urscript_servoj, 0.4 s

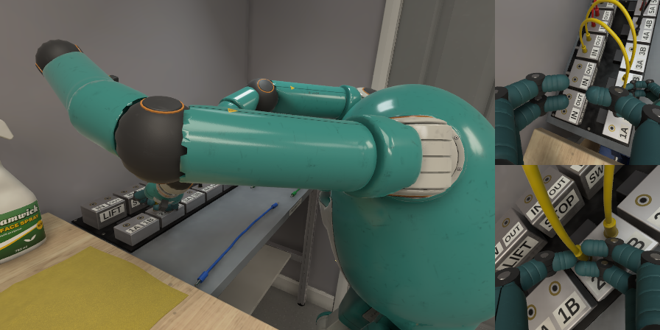R joints 124 0 -114 59 -102 84 60, 588 64 908, 61 -47 -64, -76 -56 -33, 0, tips 0 -9 130, 12 12 131, -12 4 129. L joints 101 55 -57 65 -63 70 -153, 653 98 1097, 22 -68 -70, -96 -3 -27, 16, tips 0 17 129, 12 -16 131, -12 -16 131. Torso joints 443. Base. Camera 178 650 1262, 24 -91 -33, -96 -26 3
servoj([2.1660, -0.0003, -1.9910, 1.0298, -1.7777, 1.4618, 1.0450]) # right
rq_move(254) # right
set_thumb([0.000, -0.009, 0.130]) # right
set_index([0.012, 0.012, 0.131]) # right
set_middle([-0.012, 0.004, 0.129]) # right
servoj([1.7563, 0.9627, -1.0027, 1.1423, -1.1041, 1.2204, -2.6747]) # left
rq_move(223) # left
set_thumb([0.000, 0.017, 0.129]) # left
set_index([0.012, -0.016, 0.131]) # left
set_middle([-0.012, -0.016, 0.131]) # left
set_torso([0.443])
set_base([0.000, 0.000, 0.0000])

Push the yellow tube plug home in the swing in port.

servoj([2.1623, -0.0002, -1.9931, 1.0305, -1.7781, 1.4566, 1.0452]) # right
rq_move(255) # right
set_thumb([0.000, 0.001, 0.120]) # right
set_index([0.012, -0.002, 0.124]) # right
set_middle([-0.012, 0.001, 0.125]) # right
servoj([1.7586, 0.9627, -1.0022, 1.1408, -1.1042, 1.2218, -2.6748]) # left
set_thumb([0.000, 0.018, 0.129]) # left
set_base([0.000, 0.000, -0.0003])
